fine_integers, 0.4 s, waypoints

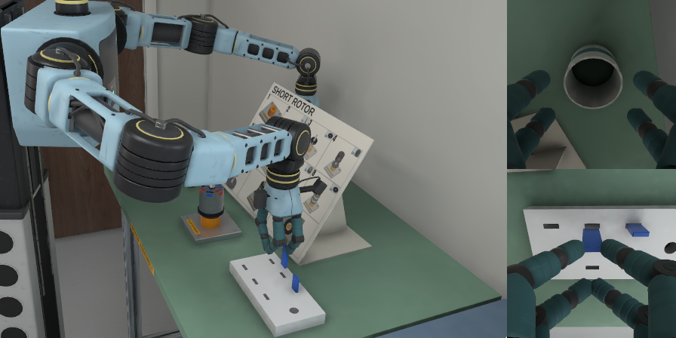R 452 -234 95, 0 0 -100, 34 -94 0, 11, tips 19 -13 131, 19 15 131, -19 6 128, -19 -6 128. L 592 362 80, 0 0 -100, 100 2 0, 66, tips 19 42 131, 19 -41 131, -19 -41 131, -19 41 131. Base. Camera 307 -1137 677, 9 90 -42, 100 -8 5
45218,-23377,9528,-30905,-5491,-23,1123,1851,-1266,13053,1857,1478,13105,-1857,552,12761,-1857,-582,12751,59171,36169,7973,21964,22443,-19,6644,1867,4152,13092,1857,-4112,13073,-1857,-4101,13082,-1857,4101,13080,0,0,0

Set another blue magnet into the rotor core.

39817,-16284,13840,-29177,-11718,-192,0,1851,-142,12559,1857,-555,12136,-1857,-442,12214,-1857,361,12257,59158,36191,7976,21964,22445,-12,6629,1867,4126,13093,1857,-4137,13074,-1857,-4128,13082,-1857,4110,13079,-2,-4,0
